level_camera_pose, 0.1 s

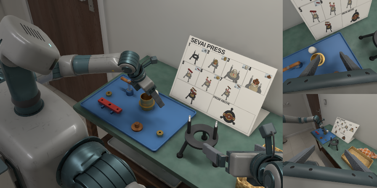R 203 713 613, -17 58 80, 98 16 9, 128. L 17 1021 1175, 37 90 22, 51 0 -86, 84. Base. Camera 1133, -3 65 76, 100 4 0
R551678403483558580598516509128 L504755544537590522551500414084 B500500500

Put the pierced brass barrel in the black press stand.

L503755545
